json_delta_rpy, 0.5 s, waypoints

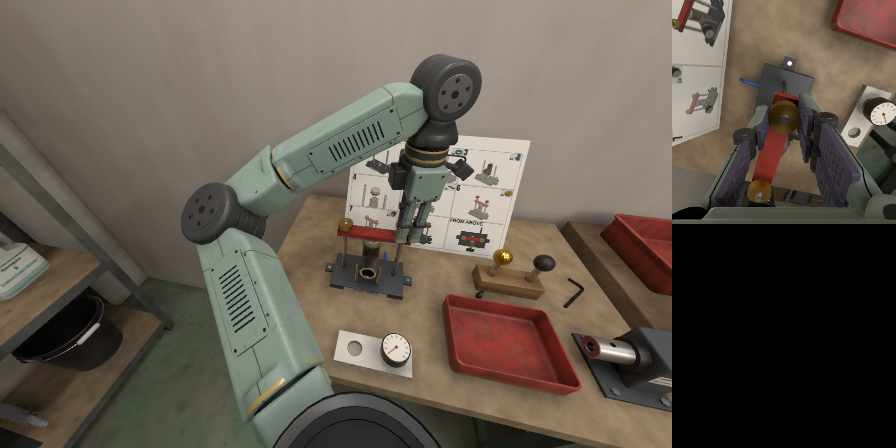R 605 -49 170, 0 0 -100, -97 -26 0, 29. Base. Head 11 41. Camera 238 17 485, 74 15 -66, 20 -98 0

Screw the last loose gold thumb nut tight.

{"arm": {"position": {"x": 1.2, "y": -0.7, "z": -0.9}, "rotation": {"roll": 0.0, "pitch": 0.0, "yaw": -33.5}, "grip": 0.00}, "base": {"forward": 0.0, "left": -0.1, "turn_left": 0.0}}
